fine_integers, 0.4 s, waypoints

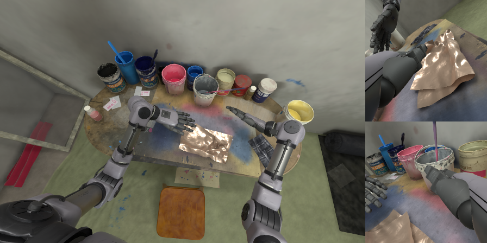R 543 -71 627, -49 62 -62, 79 62 0, 30, tips 56 104 74, 30 143 97, 5 154 102, -20 145 97, -44 122 85. L 449 182 568, 6 -16 -98, -32 93 -17, 28, tips 55 -104 74, 30 -141 100, 5 -153 102, -20 -145 97, -44 -122 85. Base. Camera 215 26 1248, 38 18 -91, 42 -91 0
54278,-7070,62687,-9970,-20541,-4849,2980,5568,10360,7427,3030,14324,9665,500,15356,10172,-2013,14492,9736,-4425,12195,8545,44905,18177,56787,-5104,30563,-2663,2837,5523,-10368,7401,2998,-14092,10010,500,-15318,10243,-2014,-14511,9743,-4422,-12178,8536,0,0,0

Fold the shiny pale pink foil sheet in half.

54259,-7085,62671,-9975,-20538,-4846,2942,5573,10356,7429,3020,14336,9652,500,15355,10174,-2005,14428,9703,-4445,12181,8556,44877,18162,56772,-5106,30565,-2668,2910,5525,-10365,7403,3015,-14413,9582,500,-15303,10255,-2003,-14509,9747,-4451,-12107,8618,-1673,-1955,-239
